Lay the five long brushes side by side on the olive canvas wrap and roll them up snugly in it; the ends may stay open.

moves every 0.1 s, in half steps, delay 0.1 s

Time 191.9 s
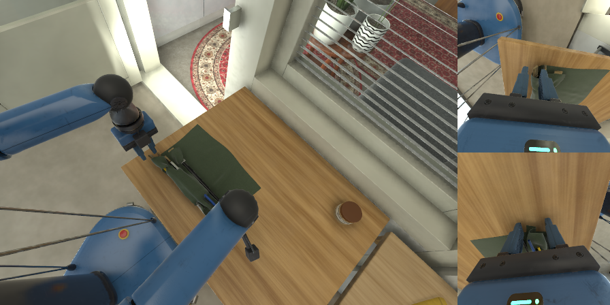C563 R512667277498600502423500436038e461598219 L455657327510599488577500564024e380597294

R498540499 L499540497500500500503
hold
R500540500 L500540500
L500540500500500500497
hold
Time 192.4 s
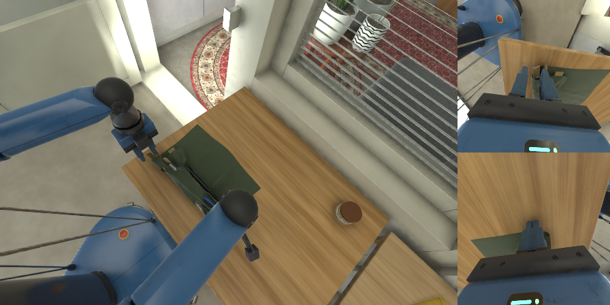C563 R512667277498600503423500436002e461598218 L455657327509599489577500564027e380597294

L500540500
hold
hold
hold
hold
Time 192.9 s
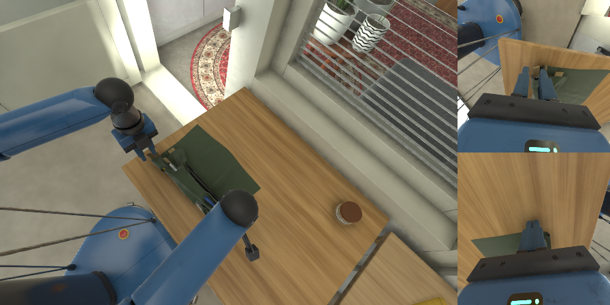C563 R512667277498600503423500436002e461598218 L455657327509599489577500564022e380597294

hold
hold
hold
hold
hold
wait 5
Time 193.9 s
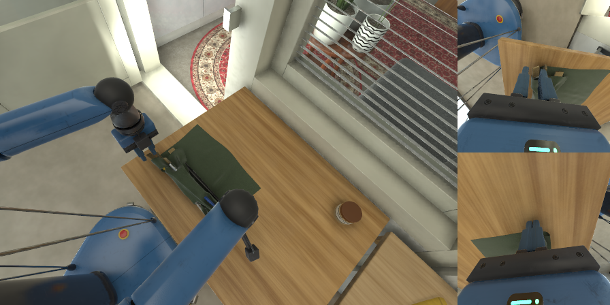C563 R512667277498600503423500436002e461598218 L455657327509599489577500564022e380597294

hold
hold
hold
hold
hold
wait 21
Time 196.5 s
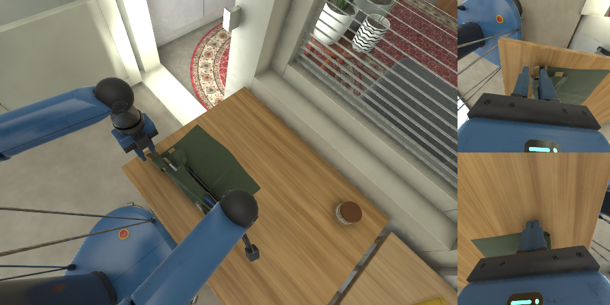C563 R512667277498600503423500436002e461598218 L455657327509599489577500564022e380597294

hold
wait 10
L501544503500492500500
L501548503500484500500
L501550503500478500500
L501552503500478500500
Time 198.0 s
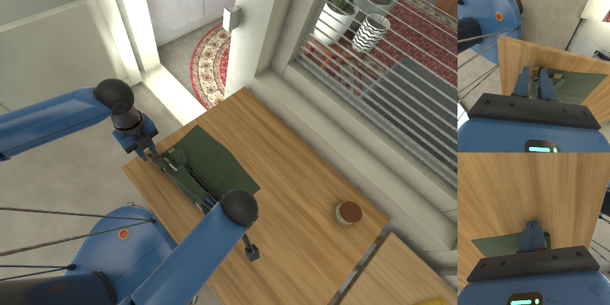C563 R512667277498600503423500436002e461598218 L455658327510599490572500570022e380597294

L501554503500484500500
L500554500500490500500
L500552500500494500500
L500550500
L500546500500498500500
